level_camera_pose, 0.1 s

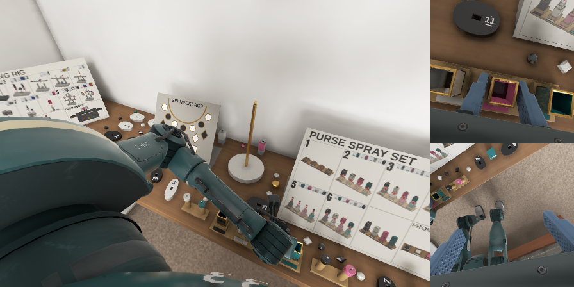R 410 213 10, 0 100 0, 74 0 -67, 110. L 152 581 258, 22 87 44, 89 0 -45, 39. Base. Head 42 42. Camera 626, 0 67 74, 100 0 0
R602553252500600500574500433110 L538645315522587544589500455039 B500500500 E500500

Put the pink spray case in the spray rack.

L538645314522587544589500455047
